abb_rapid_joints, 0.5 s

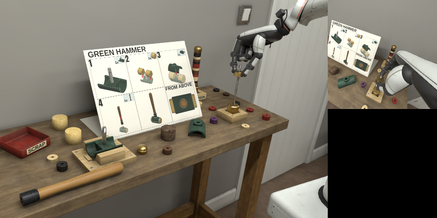R joints 18 1 106 26 67 -63, 587 13 197, -10 38 -92, 97 26 0, 12, tips 22 43 177, 22 87 178, 10 64 89, -14 61 79, -31 59 72. Torso joints 430. Base. Camera -366 848 561, 80 -44 -41, -45 -89 7
MoveAbsJ [17.8,1.1,106.0,26.1,67.4,-63.1], vmax, fine, tool0;
g_MoveTo 11.7;
Set_thumb [22.0,42.6,176.7];
Set_index [21.8,87.2,178.1];
Set_middle [9.5,64.1,89.1];
Set_ring [-14.1,61.1,79.2];
Set_little [-31.1,59.5,72.5];
Set_torso [430.0];
Set_base [0.0,0.0,0.0];

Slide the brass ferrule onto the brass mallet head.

MoveAbsJ [17.9,1.6,107.4,27.4,65.8,-64.1], vmax, fine, tool0;
g_MoveTo 0.0;
Set_thumb [23.6,57.0,172.7];
Set_index [23.9,73.5,173.9];
Set_middle [9.4,64.3,89.3];
Set_ring [-14.3,61.5,78.8];
Set_little [-30.6,59.4,72.6];
Set_base [-0.1,-0.3,0.0];
